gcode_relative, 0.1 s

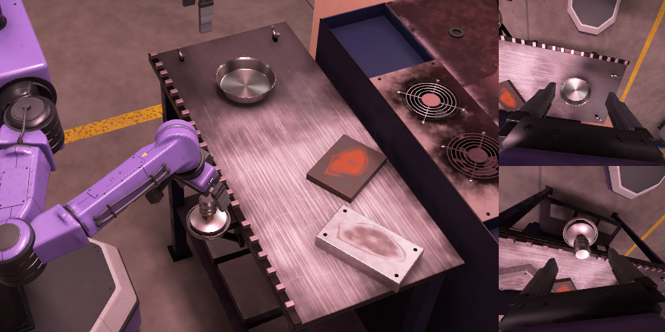R 353 -406 122, 30 17 -94, -50 87 0, 94. L 488 -26 264, 0 0 -100, 0 100 0, 94. Camera -9 -1384 1358, 29 61 -74, 92 -40 3

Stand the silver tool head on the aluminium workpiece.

T1 G91 G1 X2.6 Y2.1 Z-7.7
